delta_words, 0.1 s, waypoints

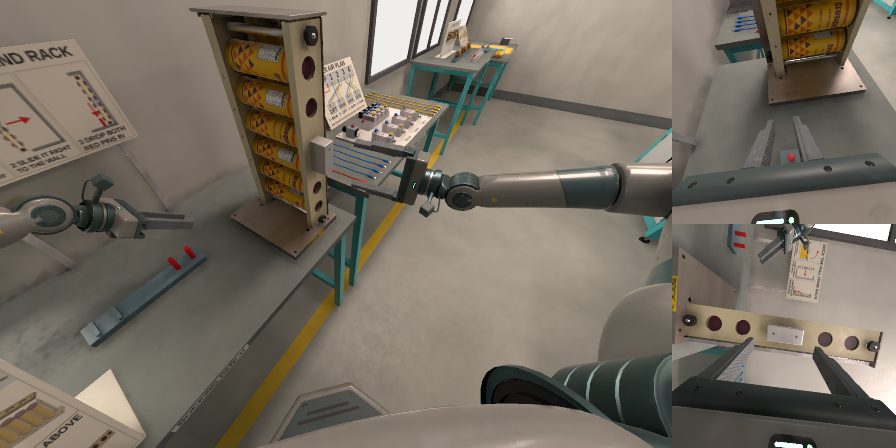R 59 328 514, -91 0 42, 0 -100 0, 110. L -442 472 448, 40 70 59, 83 1 -56, 34. Base. Camera 624, 0 73 68, 100 0 0

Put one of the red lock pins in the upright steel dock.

R right 1 tipaway 0 L left 44 down 9 near 66 tipnear 1 B500500500
